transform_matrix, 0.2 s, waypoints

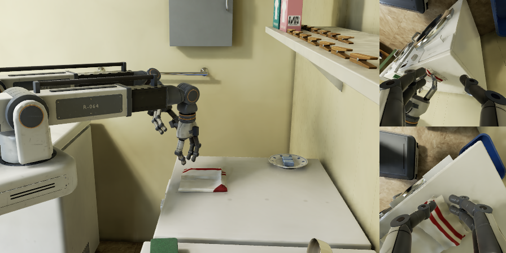R 594 -200 45, 6 7 -100, 98 18 7, 23, tips 0 -21 145, 12 20 147, -12 20 147. L 660 -19 101, -12 -66 -74, 98 5 -20, 65, tips 0 42 146, 12 -40 147, -12 -40 147. Camera -296 -1256 575, 62 73 -28, 76 -65 -1
right matrix: -0.186 0.981 0.057 0.594 0.981 0.181 0.073 -0.200 0.061 0.069 -0.996 0.045; gripper: 0.023; thumb: 0.000 -0.021 0.145; index: 0.012 0.020 0.147; middle: -0.012 0.020 0.147
left matrix: -0.174 0.978 -0.117 0.660 0.746 0.053 -0.664 -0.019 -0.643 -0.203 -0.739 0.101; gripper: 0.065; thumb: 0.000 0.042 0.146; index: 0.012 -0.040 0.147; middle: -0.012 -0.040 0.147

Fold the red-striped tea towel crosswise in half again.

right matrix: -0.186 0.981 0.057 0.594 0.981 0.182 0.073 -0.200 0.061 0.069 -0.996 0.058; gripper: 0.041; thumb: 0.000 -0.033 0.145; index: 0.012 0.032 0.147; middle: -0.012 0.032 0.147
left thumb: 0.000 0.041 0.146; middle: -0.012 -0.040 0.146
